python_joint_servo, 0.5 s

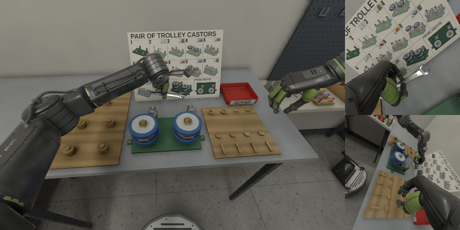R joints 125 76 -117 98 129 -75 -56, 417 -338 165, 0 0 -100, 27 96 0, 15, tips 15 32 124, 24 61 126, 6 62 125, -10 40 66, -21 39 60. L joints 77 18 -74 84 43 -82 62, 600 32 65, 1 -1 -100, -100 0 -1, 1, tips 18 -34 107, 19 -55 107, 7 -44 63, -10 -43 57, -22 -42 52. Torso joints 380. Base. Head 0 48. Camera 102 -2 489, 67 0 -75, 0 -100 0
right.servo_j([2.189, 1.332, -2.039, 1.713, 2.250, -1.304, -0.985])
right.gripper.move(0.015)
right.move_thumb(0.015, 0.032, 0.124)
right.move_index(0.024, 0.061, 0.126)
right.move_middle(0.006, 0.062, 0.125)
right.move_ring(-0.010, 0.040, 0.066)
right.move_little(-0.021, 0.039, 0.060)
left.servo_j([1.337, 0.313, -1.292, 1.459, 0.745, -1.423, 1.086])
left.gripper.move(0.001)
left.move_thumb(0.018, -0.034, 0.107)
left.move_index(0.019, -0.055, 0.107)
left.move_middle(0.007, -0.044, 0.063)
left.move_ring(-0.010, -0.043, 0.057)
left.move_little(-0.022, -0.042, 0.052)
torso.move(0.380)
base.move(0.000, 0.000, 0.000)
head.move(0.001, 0.839)

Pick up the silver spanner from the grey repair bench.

right.move_middle(0.006, 0.061, 0.125)
right.move_ring(-0.010, 0.040, 0.065)
left.servo_j([1.366, 0.315, -1.307, 1.459, 0.772, -1.425, 1.091])
left.move_thumb(0.019, -0.042, 0.103)
left.move_index(0.019, -0.051, 0.105)
left.move_middle(0.007, -0.045, 0.062)
left.move_ring(-0.011, -0.044, 0.056)
left.move_little(-0.022, -0.042, 0.051)
head.move(0.004, 0.837)
